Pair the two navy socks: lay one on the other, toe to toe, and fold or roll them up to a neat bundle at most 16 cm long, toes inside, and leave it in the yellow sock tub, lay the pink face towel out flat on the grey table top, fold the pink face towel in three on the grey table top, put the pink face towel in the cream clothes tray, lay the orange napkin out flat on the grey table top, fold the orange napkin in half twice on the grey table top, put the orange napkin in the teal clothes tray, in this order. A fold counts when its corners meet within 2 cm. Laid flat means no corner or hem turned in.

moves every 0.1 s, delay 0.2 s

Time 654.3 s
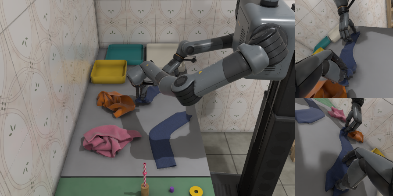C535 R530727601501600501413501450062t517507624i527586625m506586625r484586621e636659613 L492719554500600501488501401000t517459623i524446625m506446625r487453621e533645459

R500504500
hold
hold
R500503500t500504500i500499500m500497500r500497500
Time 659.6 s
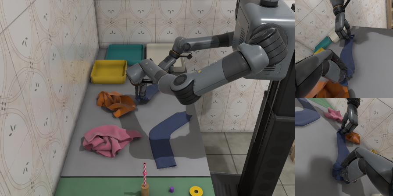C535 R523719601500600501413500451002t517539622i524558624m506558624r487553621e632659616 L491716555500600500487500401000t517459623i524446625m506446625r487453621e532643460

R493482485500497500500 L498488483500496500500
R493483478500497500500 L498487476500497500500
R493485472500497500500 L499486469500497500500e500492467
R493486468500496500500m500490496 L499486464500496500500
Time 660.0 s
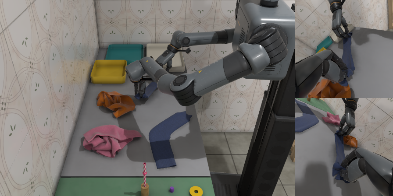C535 R520710598499600501414500448002t517539622i524558624m506558624r487553621e628658618 L491711550500600500491500400000t517459623i524446625m506446625r487453621e532642451

R492487464500496500500 L498487460500496499500
R492488462500496500500 L498487458500497499500
R492491462500497500500e483512491 L498489457500497499500
R493493462500497500500 L499492457500497499500
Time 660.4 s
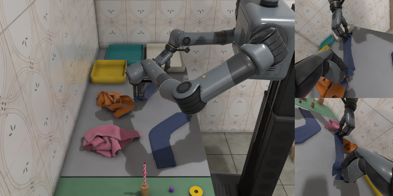C535 R517704581499600501418500443002t517539622i524558624m506558625r487553621e623661616 L490704532500600501497501400000t517459623i524446625m506446625r487453621e535638435

R493495463500496500500 L500495459500497500500
R494497466500496500500 L499496461500496500500
R494498469499496500500 L500498464499496499500e513489475
R494499470499496500500 L500500466499497499500
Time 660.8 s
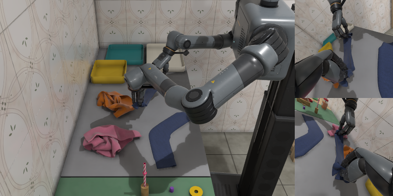C535 R514702567499600501420500439002t517539622i524558624m506558625r487553621e615666612 L490702516499600501501501400000t517459623i524446625m506446625r487453621e541635420

R494500470500497500500 L500502466500497500500
R494501469500497500500 L500501466500496500500
R494500468500496500500 L500500465500496500500
R494500468500496500500 L500500466500497500500
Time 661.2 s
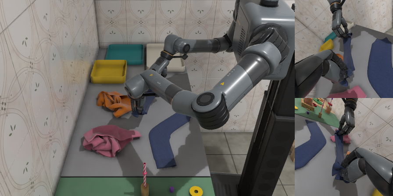C535 R512702554500600501424500436002t518540622i524558624m506558625r487553621e608669608 L490702501500600501507501400000t517459623i524446625m506446625r487453621e547631411

R494501469500496500500e484509484 L500501466500497500500
R494501468499497501500 L501503466500497499500
R494502468500497501500 L501503466500496499500
R495502469500497500500 L501503467499496500500e513488487
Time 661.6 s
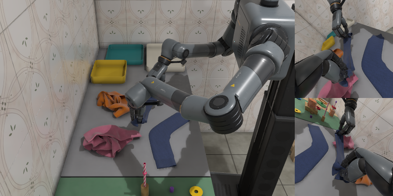C535 R509702540500600501427500431002t518540622i524558624m506558625r487553621e600672601 L490702486499600501512501401000t517459623i524446625m506446625r487453621e554627403

R496503473500497500500 L502503472499497500500
R497503479500497500500 L502503477
R498503484 L501502483500499500500
R498503489499499500500 L500501488500498500500
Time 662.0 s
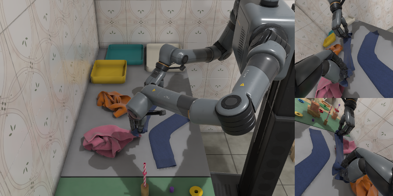C535 R507703527499600501430500428002t518540622i524558624m506558625r487553621e594673595 L491703473500600500517500401000t517459623i524446625m506446625r487453621e559623399

R499502494
hold
hold
L500500500
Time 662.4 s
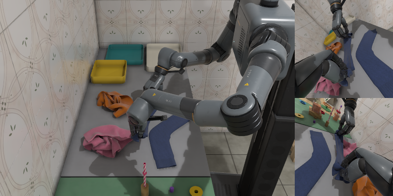C535 R506704523500600500431500427002t518540622i524558624m506558625r487553621e593674593 L491704468500600501518501402000t517459623i524446625m506446625r487453621e560623398

hold
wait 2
R502503499 L503502500
R505506499 L506505500
R509510498 L509510498
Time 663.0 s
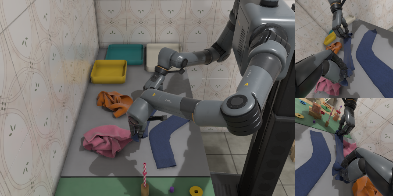C535 R506704523499600500431500427002t518540622i524558624m506558625r487553621e593674593 L491704468500600500518500402000t517459623i524446625m506446625r487453621e561623398

R512512497 L512514496
R513514496 L514515496
R513514496 L515514496
R513514497501500500500 L515515497500501499500
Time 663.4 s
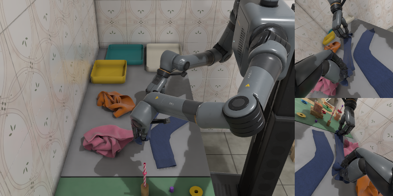C535 R510709522499600500431500427002t518540622i524558624m506558625r487553621e598675593 L495709467500600500518500402000t517459623i524446625m506446625r487453621e563624397

R514514497 L515515497
R515514496 L514514496500500500500
R515514495 L514514496
R516514495 L515514496
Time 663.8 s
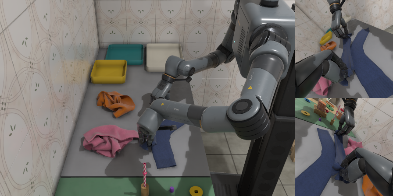C535 R517716521500600501431500427002t518540622i524558624m506558625r487553621e603675593 L503716466500600500518500402000t517459623i524446625m506446625r487453621e566625395

R517513495 L516514496
R517512496 L517513495e506498497
R517511497 L518512495
R517511497 L517511494
